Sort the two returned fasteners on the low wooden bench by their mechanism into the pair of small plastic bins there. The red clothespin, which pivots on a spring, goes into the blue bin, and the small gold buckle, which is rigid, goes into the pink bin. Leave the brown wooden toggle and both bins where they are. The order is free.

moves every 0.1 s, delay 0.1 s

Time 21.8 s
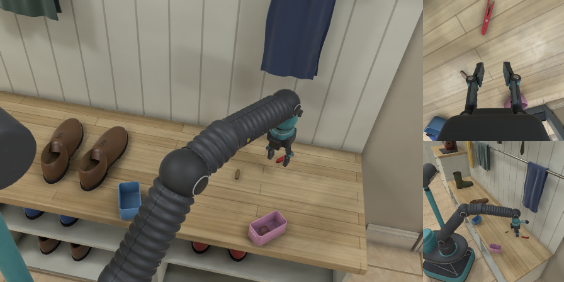C545 R563744485510599509582497443039e494677406

R506505521502514499500
R506504520502513499500
R505506518502512500500
R504507516502511500500
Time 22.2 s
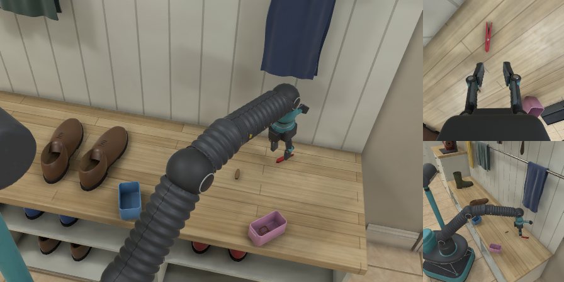C545 R566746494513599510569498428039e497683413

R504508514502510500500
R504507512501509499500
R504508509501506499500
R503507507
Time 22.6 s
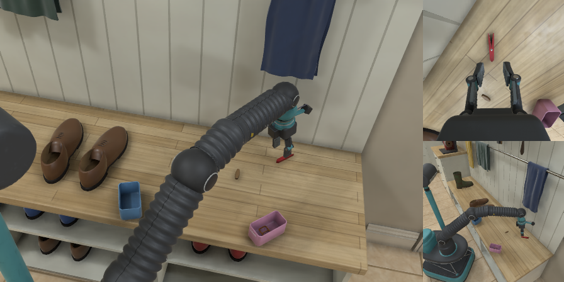C545 R567749500515599509558499419039e499688418

R502507505
R501505503500500500500
R501504502
R500503501
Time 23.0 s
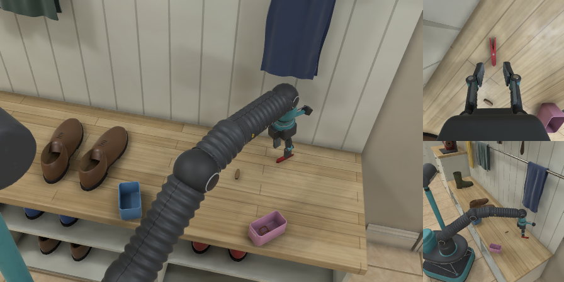C545 R568752501515598510557499418039e500691419

hold
hold
hold
R501503500
R501506501500500500495
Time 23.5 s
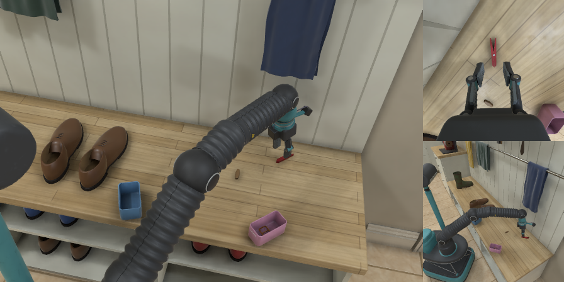C545 R568753502515598510557499418039e500691420

R501511502
R501514502500500500491
R501517502
R500516501500499500500
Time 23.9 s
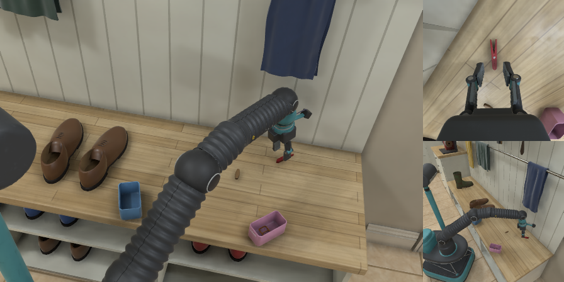C545 R569757502515598509557499418038e501692421

R500512501
R501508500
hold
R500501500
